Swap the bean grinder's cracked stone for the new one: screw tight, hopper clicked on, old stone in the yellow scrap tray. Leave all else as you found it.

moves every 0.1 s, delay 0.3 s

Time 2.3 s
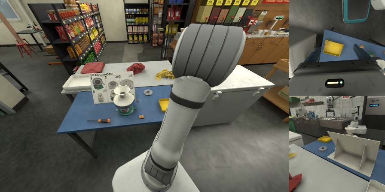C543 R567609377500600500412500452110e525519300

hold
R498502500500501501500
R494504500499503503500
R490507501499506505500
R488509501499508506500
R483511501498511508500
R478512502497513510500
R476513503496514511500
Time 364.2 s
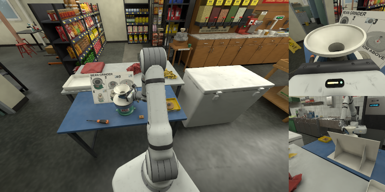C543 R450642409412525539540499592053e506542347

R500501500
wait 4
R501500499
hold
R500500500
hold
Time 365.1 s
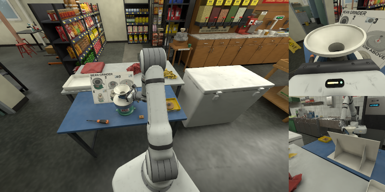C543 R450642409412525539540499592053e506542347

R500500500
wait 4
R500500499
R500501499
hold
hold
hold
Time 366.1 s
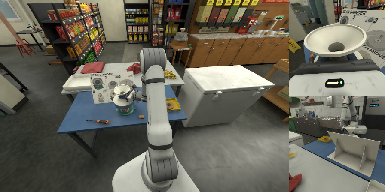C543 R450643409412525539540499592053e506543348

hold
hold
R500501499
hold
hold
R500502499
hold
hold
R500500498
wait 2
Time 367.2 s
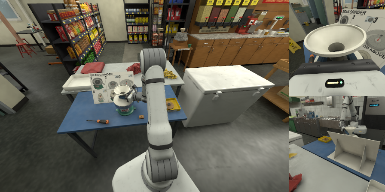C543 R450643409412525539540499591053e506543348

R500500499
hold
hold
R500501499
hold
hold
hold
R500502499
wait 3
R500501498
hold
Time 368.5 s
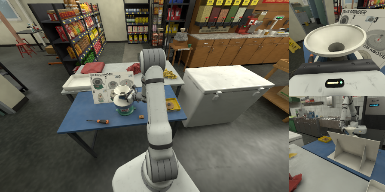C543 R450644409411525539540498591053e506544349

hold
R500502497
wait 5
R500503498
R500504498
R500506498
R500507498
hold
hold
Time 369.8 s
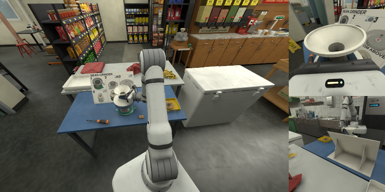C543 R449644410411525539540498591053e506544349

hold
R500506498
R500504498
R500502498
R500501498
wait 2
R500500498
hold
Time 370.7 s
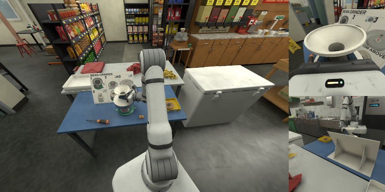C543 R450644409411524540540498591053e506544349

R500499498
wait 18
R500499499
hold
hold
hold
hold
hold
hold
hold
hold
hold
hold
hold
hold
hold
R500498499
hold
hold
hold
hold
hold
hold
hold
hold
hold
hold
hold
hold
hold
hold
R501499499
R501500499
hold
hold
hold
R501500499500500500540
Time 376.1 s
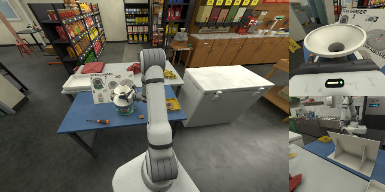C543 R450644410412525539540499591053e506543348

R501500499500500500540
R501500499500500500540
R500500500500500500535
hold
hold
hold
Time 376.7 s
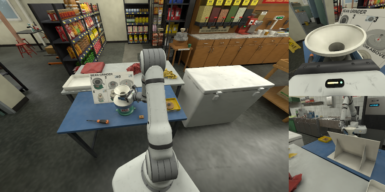C543 R450644409412525539540499591077e506543349

hold
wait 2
R504498498500500500511
R508497495
R514495493
R518495492
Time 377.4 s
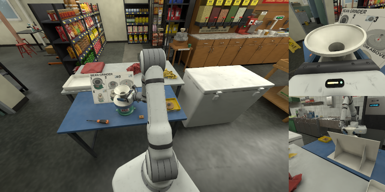C543 R450644409412525539540499592099e507543348

R524494491
R527492488
R529491487
R530491486
R530492488
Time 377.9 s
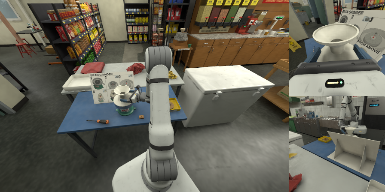C543 R459641405412525540540499591110e511541346

R529491489499501499500
R527486491498502497500
R524482491498503495500
R520482492498503495500
R516485493498503496500
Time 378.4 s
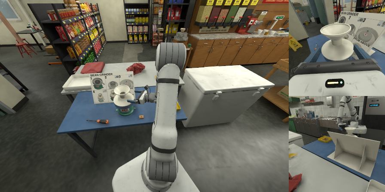C543 R474637399412526540541499591110e520536339

R512489495498503497500
R508491496499502497500
R505495498499501498500
hold
hold
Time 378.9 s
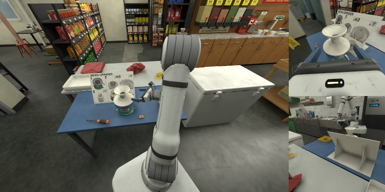C543 R483629395417534544546499589110e523527324

hold
hold
hold
hold
hold
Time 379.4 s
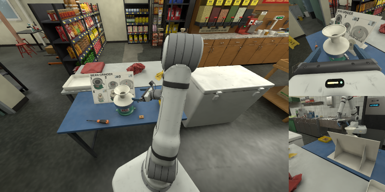C543 R484628395417535544547499589110e523526323

hold
hold
hold
hold
hold
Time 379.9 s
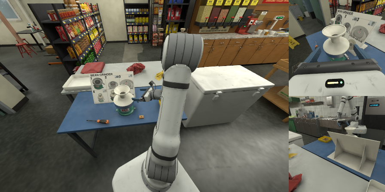C543 R484628395417535544546499589110e523526323

done
